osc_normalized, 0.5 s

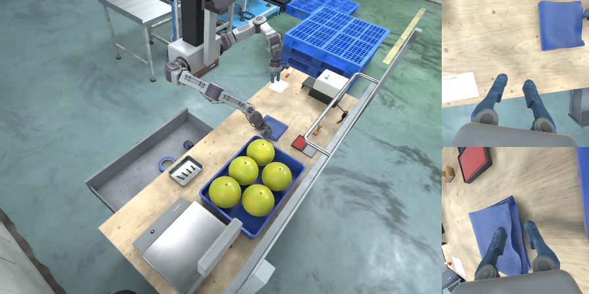R 591 0 945, 40 42 -81, 3 -89 -45, 30. L 426 294 1097, 33 -12 -94, -35 -94 0, 27. Base. Camera 928 -1012 2069, -34 52 -79, 78 62 7

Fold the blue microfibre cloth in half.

[0.029, 0.076, -0.069, 0.022, -0.009, 0.003, 0.16, 0.000, 0.000, 0.000, 0.000, 0.000, 0.000, 0.25, 0.000, 0.000, 0.000]
